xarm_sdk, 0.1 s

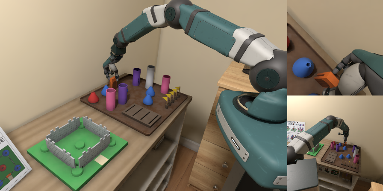R 539 -518 74, -27 3 -96, 81 -54 -24, 26, tips 15 19 124, 15 75 126, 6 44 74. Base. Camera 402 454 557, -4 -86 -51, -100 -1 9
arm.set_servo_cartesian([538.9, -518.4, 73.7, -166.0, 6.7, 57.8])
arm.set_gripper_position(229)
arm.move_thumb(15.0, 18.5, 124.5)
arm.move_index(15.4, 75.1, 125.5)
arm.move_middle(6.4, 43.7, 74.4)
base.move(0.0, 0.0, 0.0)

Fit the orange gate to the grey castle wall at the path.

arm.set_servo_cartesian([538.9, -518.5, 73.4, -166.0, 6.9, 57.7])
arm.set_gripper_position(213)
arm.move_thumb(15.0, 21.1, 124.5)
arm.move_index(15.4, 72.6, 125.5)
arm.move_middle(6.4, 43.7, 74.5)
